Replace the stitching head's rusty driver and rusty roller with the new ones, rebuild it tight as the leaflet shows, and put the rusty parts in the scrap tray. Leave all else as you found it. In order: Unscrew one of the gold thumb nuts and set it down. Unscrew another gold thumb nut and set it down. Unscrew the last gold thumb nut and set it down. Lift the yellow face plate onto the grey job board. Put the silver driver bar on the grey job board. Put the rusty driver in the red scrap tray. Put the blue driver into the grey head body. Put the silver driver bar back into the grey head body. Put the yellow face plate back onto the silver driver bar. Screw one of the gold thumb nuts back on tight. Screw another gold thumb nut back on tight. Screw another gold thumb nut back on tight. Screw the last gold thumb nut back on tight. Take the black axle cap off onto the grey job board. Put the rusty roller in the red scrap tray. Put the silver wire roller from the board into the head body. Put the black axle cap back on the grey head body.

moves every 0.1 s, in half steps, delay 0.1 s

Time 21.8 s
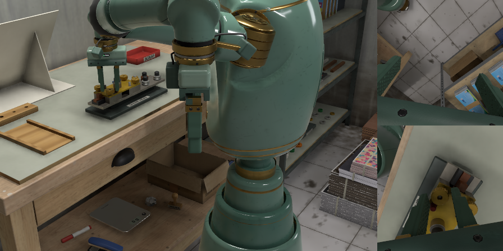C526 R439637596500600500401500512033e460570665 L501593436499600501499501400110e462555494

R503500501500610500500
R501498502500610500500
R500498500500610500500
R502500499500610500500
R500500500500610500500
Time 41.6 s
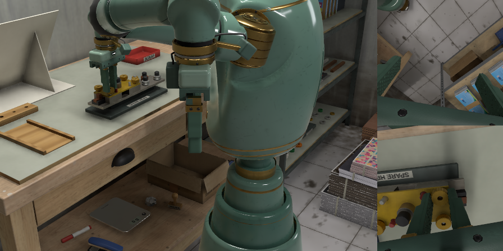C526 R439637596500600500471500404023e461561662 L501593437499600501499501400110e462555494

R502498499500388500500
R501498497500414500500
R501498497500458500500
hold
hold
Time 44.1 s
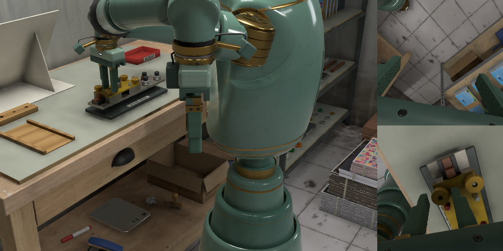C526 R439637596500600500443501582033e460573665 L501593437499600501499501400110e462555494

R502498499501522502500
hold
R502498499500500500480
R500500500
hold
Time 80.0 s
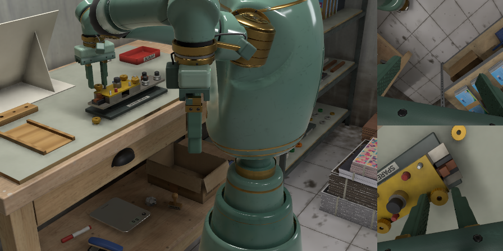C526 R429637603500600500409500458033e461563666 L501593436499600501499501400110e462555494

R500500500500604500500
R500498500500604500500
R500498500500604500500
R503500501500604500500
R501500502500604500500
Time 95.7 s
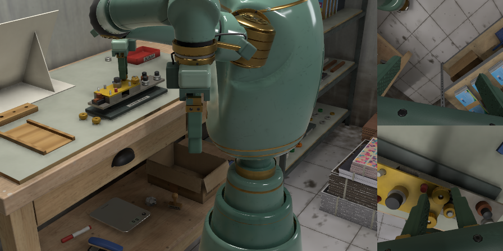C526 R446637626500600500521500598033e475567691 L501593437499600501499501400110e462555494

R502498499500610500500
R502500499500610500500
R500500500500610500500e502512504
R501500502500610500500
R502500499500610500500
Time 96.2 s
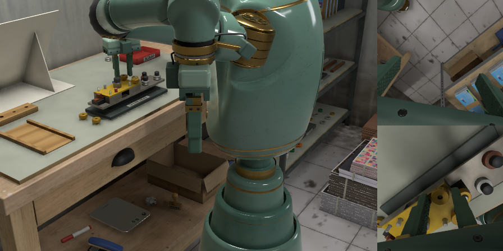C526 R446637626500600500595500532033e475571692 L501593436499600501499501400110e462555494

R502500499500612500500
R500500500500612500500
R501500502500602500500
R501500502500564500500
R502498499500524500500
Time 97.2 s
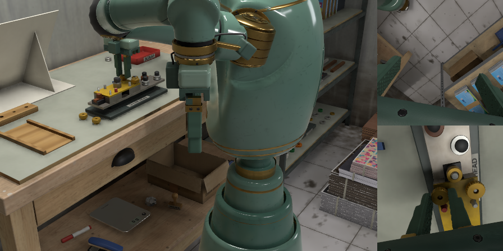C526 R446637626500600501583500445024e475577692 L501593437499600501499501400110e462555494

R502498499500492500500
R502498499500454500500
R502498499500412500500
R502498499500394500500e500474500
R502498499500392500500
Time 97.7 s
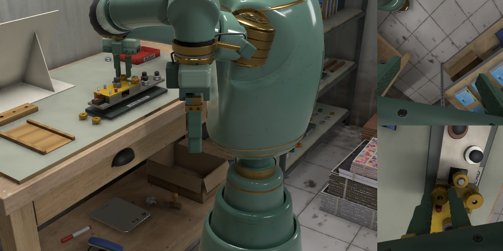C526 R446637626500600500600500495024e475574692 L501593437499600501499501400110e462555494

R502498499500390500500
R502498499500388500500
R502498499500388500500
R502498499500388500500
R502498499500390500500e500474496
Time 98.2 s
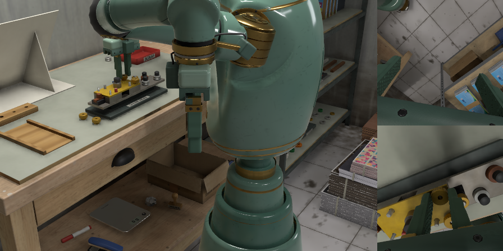C526 R446637626500600500554500584024e475569692 L501593437499600501499501400110e462555494

R502498499500390500500
R502498499500390500500
R502498499500390500500
R502498499501390502500
R502498499501390502500
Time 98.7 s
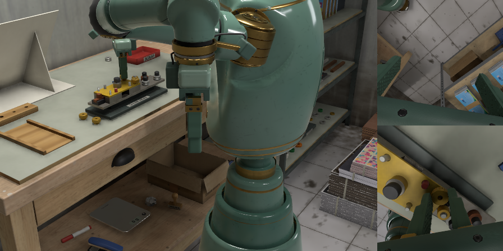C526 R446637627500600500455500589024e475564690 L501593437499600501499501400110e462555494

R501498497500388500500
R501498497502388499500
R501498497500388500500
R501498497500390500500
R501498497500390500500e501480493
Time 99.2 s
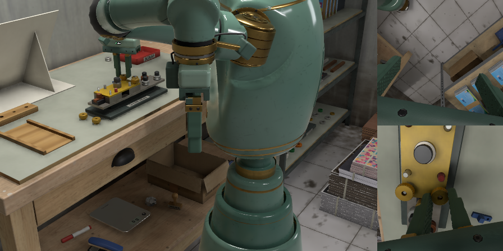C526 R446637627500600501400500507024e475560689 L501593437499600501499501400110e462555494

R501498497500390500500
R501498497500388500500
R501498497500388500500
R501498497500388500500
R501498497500388500500
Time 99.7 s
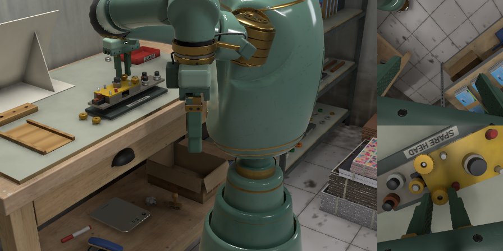C526 R446637627500600500444500417024e475556688 L501593437499600501499501400110e462555494

R501498497500388500500
R501498497500390500500
R501498497500388500500e501482493
R501498497500396500500
R501498497500436500500
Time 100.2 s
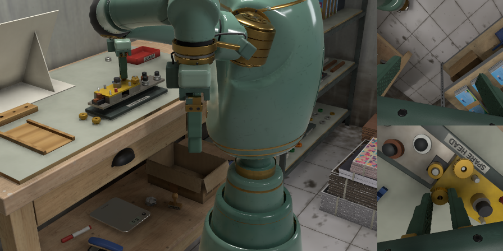C526 R446637627500600500541500409024e475552686 L501593437499600501499501400110e462555494

R501500497500476500500
hold
hold
R501500497500502500515
R501500497500502500509
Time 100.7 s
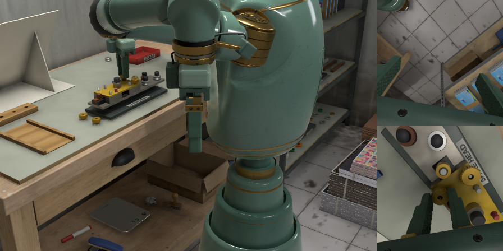C526 R446637626500600500551500414038e475552686 L501593437499600501499501400110e462555494

R502498499
hold
R501498502500508500500
R500500500500546500500
R500500500500588500500
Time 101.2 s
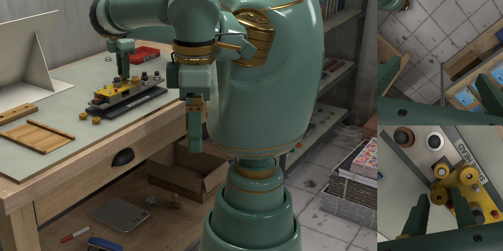C526 R446637626500600500537500407033e475552686 L501593437499600501499501400110e462555494

R500500500500608500500
R502500499500610500500
R501500502500610500500
R501500502498610501500
R500498500498610501500
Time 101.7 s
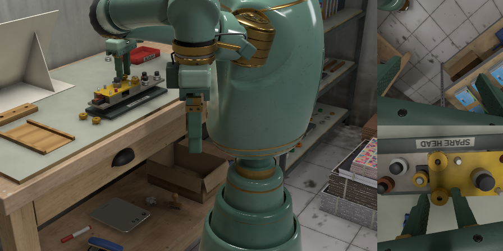C526 R446637626500600500441500420033e475556688 L501593436499600501499501400110e462555494

R502498499500612500500e499510503
R502500499500612500500
R502500499500612500500
R501500502500610500500
R501500502500610500500
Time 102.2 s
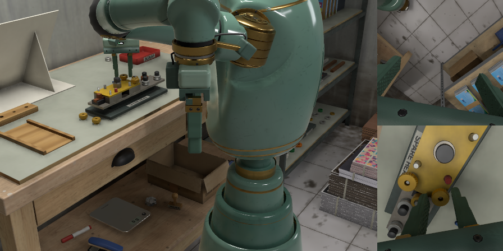C526 R446637626500600500401500511033e475560689 L501593437499600501499501400110e462555494

R500498500500610500500e499512503
R502500499500610500500
R500498500500610500500
R501498502500610500500
R501500502501612502500
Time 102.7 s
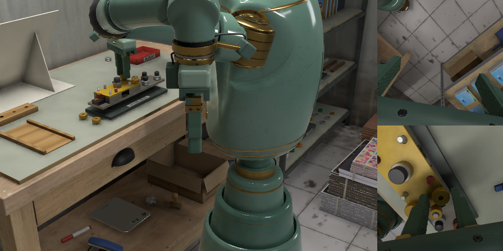C526 R446637626501600500459500591033e475564690 L501593437499600501499501400110e462555494

R502500499501612502500
R502500499500612500500e499514503
R500500500500610500500
R500500500500610500500
R502500499500610500500
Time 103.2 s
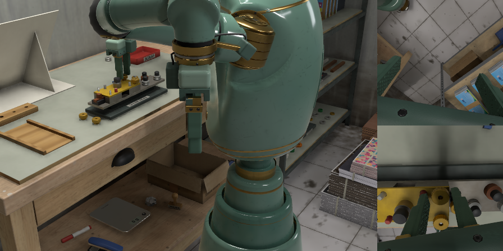C526 R446637626500600500558500581033e475568691 L501593437499600501499501400110e462555494

R503500501500612500500
R501498502500610500500
R500498500500610500500e500514500
R500500500500612500500
R502500499500610500500
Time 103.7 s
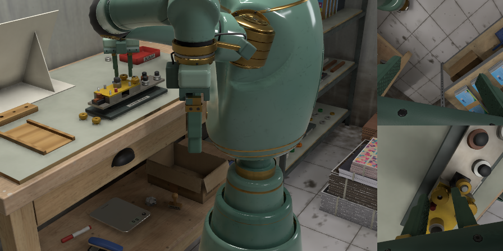C526 R446637626500600500600500490033e475573692 L501593436499600501499501400110e462555494

R503500501500602500500
R501500502500564500500
hold
hold
R502498499500500500480
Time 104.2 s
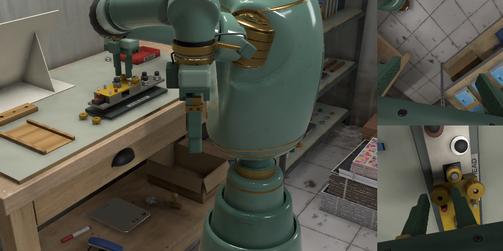C526 R446637626500600500583500444033e475577692 L501593437499600501499501400110e462555494

hold
hold
hold
R502500499500492500500
R502500499500452500500
R502500499500412500500
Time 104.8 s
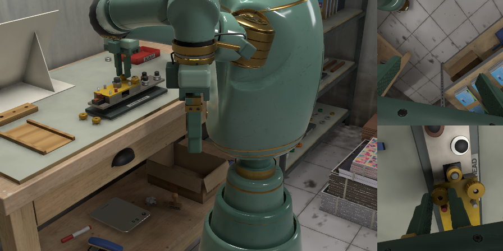C526 R446637626500600500586500449023e475576692 L501593437499600501499501400110e462555494

R502500499500392500500e498474496
R502500499500390500500
R502500499500390500500
R502500499500388500500
R502500499500388500500
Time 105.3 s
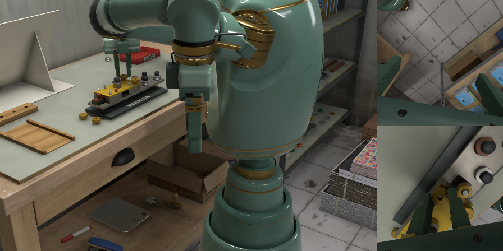C526 R446637627500600500589500545023e475570692 L501593437499600501499501400110e462555494

R502500499500388500500
R502500499500390500500
R502500499500390500500e499476494
R502500499500388500500
R502500499500388500500
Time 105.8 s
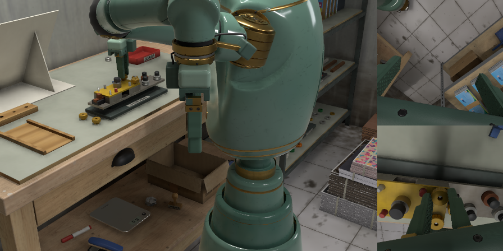C526 R446637627500600500506500600023e475565691 L501593437499600501499501400110e462555494

R502500499500388500500
R502500499500390500500
R502500499500390500500
R502500499500390500500
R502500499500390500500e497482495
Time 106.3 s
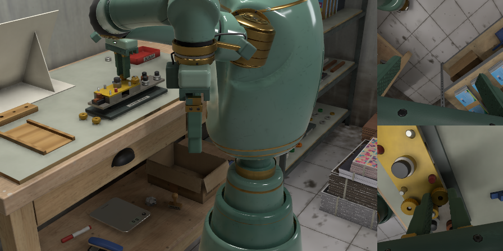C526 R446637626500600500417500555023e475561690 L501593437499600501499501400110e462555494

R502500499500390500500
R502500499500390500500
R502500499500388500500
R502500499500388500500
R502500499500388500500
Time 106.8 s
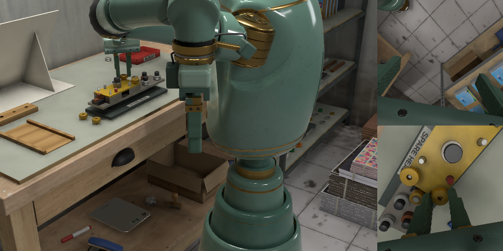C526 R446637627500600500410500456023e475557688 L501593437499600501499501400110e462555494

R501500497500390500500e499480489
R501500497500388500500
R501500497500388500500
R501500497500388500500
R501500497500390500500
